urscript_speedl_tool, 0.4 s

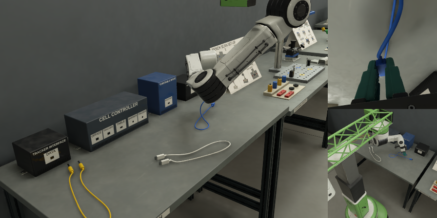R 194 554 1466, 7 94 34, -98 0 19, 15. Base. Camera 629, -2 38 92, 100 5 0

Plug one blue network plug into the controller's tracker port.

speedl(in_tool([0.158, 0.160, -0.065, -0.21, 0.00, -0.53]), a=5)
rq_move(234)
set_base([0.000, 0.000, 0.000])
